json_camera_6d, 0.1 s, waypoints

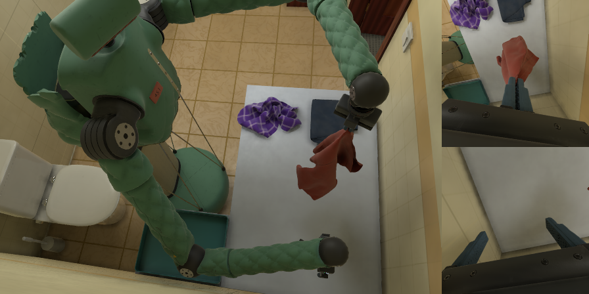R 357 391 1183, 11 38 92, 15 -92 36, 110. L 387 -61 1008, 12 38 92, 83 48 -30, 3. Base. Camera 1547, -11 -38 -92
{"right": {"position": [0.357, 0.391, 1.183], "rotation": [-0.982, -0.098, 0.159, 0.150, -0.920, 0.361], "gripper": 0.110}, "left": {"position": [0.387, -0.061, 1.008], "rotation": [0.550, -0.796, 0.254, 0.827, 0.476, -0.300], "gripper": 0.003}, "base": [0.000, 0.000, 0.000]}

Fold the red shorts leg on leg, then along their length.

{"right": {"position": [0.357, 0.388, 1.184], "rotation": [-0.982, -0.097, 0.159, 0.150, -0.919, 0.364], "gripper": 0.110}, "left": {"position": [0.389, -0.064, 1.009], "rotation": [0.551, -0.794, 0.256, 0.826, 0.476, -0.301], "gripper": 0.000}, "base": [0.010, 0.051, -0.050]}
